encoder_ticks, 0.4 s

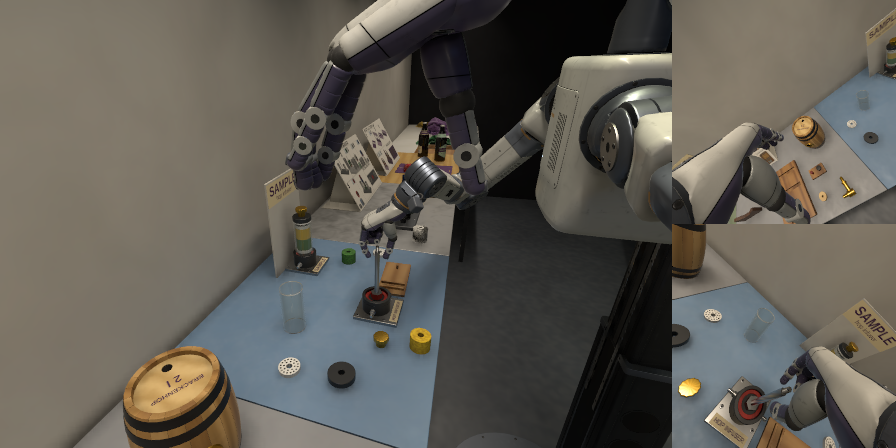R joints 35 21 -61 119 11 -97 58, 457 -17 175, 0 -1 -100, 99 13 0, 15, tips 15 25 125, 15 69 125, 7 43 70, -10 41 62, -22 40 57. L joints -9 78 67 119 92 -112 19, 332 470 532, 0 0 -100, -100 0 0, 96, tips 15 12 123, 21 -106 124, 4 -106 125, -13 -107 122, -28 -104 102. Torso joints 874. Base. Camera 283 722 608, 32 -85 -42, -94 -34 -4
2446,2283,1359,3407,2169,948,2709,15,15,25,125,15,69,125,7,43,70,-10,41,62,-22,40,57,1949,2930,2805,3400,3095,777,2260,96,15,12,123,21,-106,124,4,-106,125,-13,-107,122,-28,-104,102,874,0,0,2048

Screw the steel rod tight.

2467,2339,1361,3412,2274,1065,2578,15,15,25,125,15,69,125,6,44,74,-10,41,65,-21,40,58,1949,2931,2804,3401,3095,777,2262,96,15,12,123,21,-106,124,4,-106,125,-13,-107,122,-28,-104,102,874,0,0,2048
